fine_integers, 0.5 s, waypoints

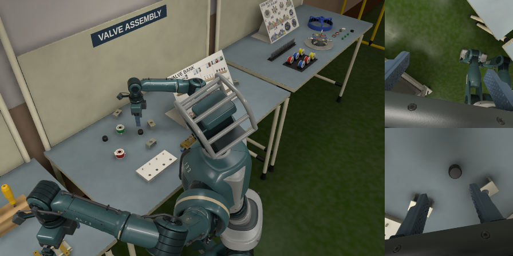R 458 -417 928, -1 0 -100, 17 -99 0, 60. L 394 427 1189, 0 0 -100, 0 -100 0, 110. Base. Camera -24 855 2039, 12 -74 -66, -99 -16 0
45758,-41658,92801,-31272,-2680,101,5997,39446,42703,118856,-31414,-10,-13,11000,0,0,0

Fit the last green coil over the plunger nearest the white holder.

51301,-42857,91040,-26016,-17478,-17,5997,39476,42692,118864,-31415,-10,-9,11000,-6,2,-1
